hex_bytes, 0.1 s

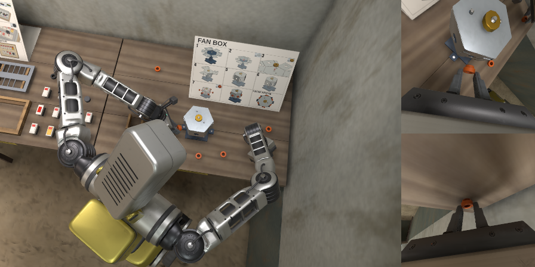R 339 1329 310, 43 77 -48, 74 0 67, 24. L -57 1252 448, 48 88 -7, 35 -26 -90, 25. Base. Camera 1353, 4 95 32, 100 -4 0

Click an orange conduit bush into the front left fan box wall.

800800800800800800FFF83C805839800800800FFF800800800
